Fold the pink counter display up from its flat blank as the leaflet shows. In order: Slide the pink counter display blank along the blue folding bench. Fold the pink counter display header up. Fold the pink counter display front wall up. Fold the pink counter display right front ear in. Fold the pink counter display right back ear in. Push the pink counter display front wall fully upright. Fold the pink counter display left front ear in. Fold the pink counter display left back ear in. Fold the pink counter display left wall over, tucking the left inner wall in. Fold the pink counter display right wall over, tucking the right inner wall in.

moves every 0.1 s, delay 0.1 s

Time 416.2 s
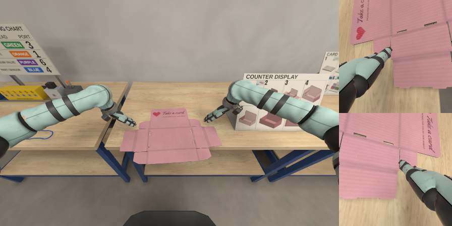C544 R563614349537589473428545552025t546587563i523621582m504629585e607560290 L434614339467589468436454438025t546413563i523379581m504371586e383563285 E500537

R499512499 L500513499
R499524499 L500525499
R500523500 L499523500
R500514499 L500514499
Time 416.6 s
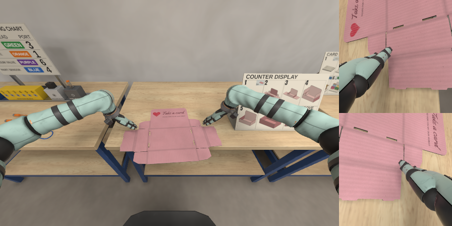C544 R563622349537589473428546552025t546587563i523621582m504629585e606564290 L434622339467589468436454438025t546413563i523379581m504371586e384567285 E500537

R500506498 L500506498
L500503498
R500501500500500499500m500500501
hold
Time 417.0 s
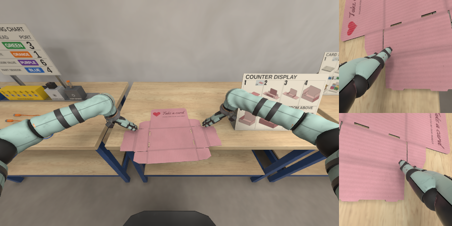C544 R563624349536590474428544553025t546587563i523621582m503630584e606566291 L434624340468590469436456437025t546413563i523379581m503370584e384569286 E500537

R500501500m500499502 Lm502502502
R501501498499499499500m500499501 L499501499498502501500
R503501490499496499500 L497501498498508501500
R506501481499492499500m501499501 L495501496498514502500
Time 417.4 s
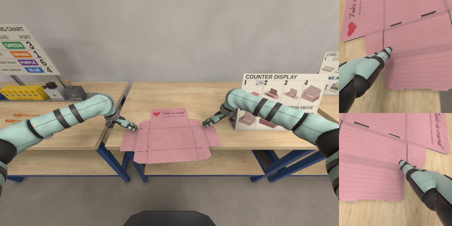C544 R563624349536590475427544552026t546587563i523621582m502631584e607566290 L434624340468590470434456439025t546413563i523379581m502370584e384569285 E500537

R508500476498490499500m502497503 L495500493498517502500m503502503
R508499477498491499500m503496505 L495500492498517501500m504502503
R505499485499494499500m503495506 L496500495499511501500m504503504
Lm504505506
